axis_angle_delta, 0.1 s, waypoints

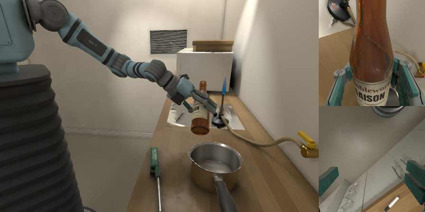R 553 -211 226, 0 0 -100, 0 100 0, 120. L 437 586 127, 49 60 -64, 75 9 66, 58. Camera 817 106 383, -75 54 -37, 59 81 -2

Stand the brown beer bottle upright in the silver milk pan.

right position: -0.1 -0.1 0.0; rotation: 0.93 -0.07 -0.35 0.1
left position: 1.0 -0.9 1.0; rotation: 0.94 0.07 -0.34 5.9; gripper: 4.8
